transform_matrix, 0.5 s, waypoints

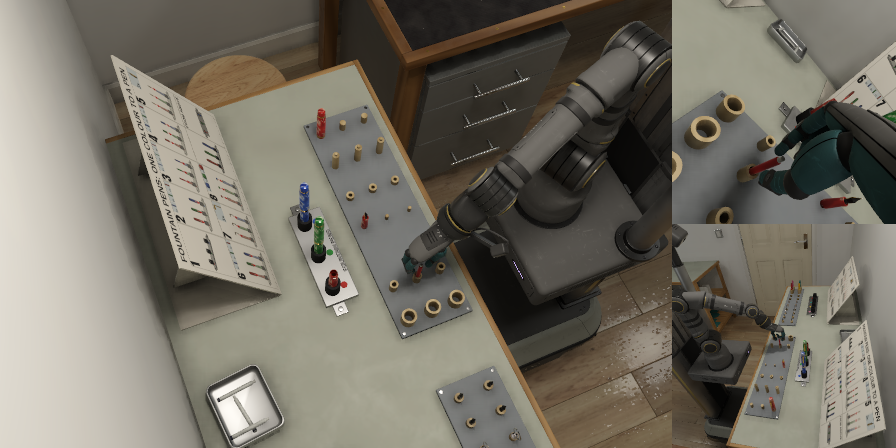R 409 85 922, 0 0 -100, 100 0 0, 11, tips 13 23 105, 13 56 105, 5 37 62. Base. Camera 776 476 2148, -19 -39 -90, -92 38 3
matrix: 0.002 1.000 -0.001 0.409 1.000 -0.002 0.005 0.085 0.005 -0.001 -1.000 0.922; gripper: 0.011; thumb: 0.013 0.023 0.105; index: 0.013 0.056 0.105; middle: 0.005 0.037 0.062
base: 0.000 0.000 0.000

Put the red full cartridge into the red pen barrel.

matrix: 0.002 1.000 -0.001 0.408 1.000 -0.002 0.005 0.085 0.005 -0.001 -1.000 0.923; gripper: 0.001; thumb: 0.013 0.030 0.105; index: 0.013 0.049 0.105
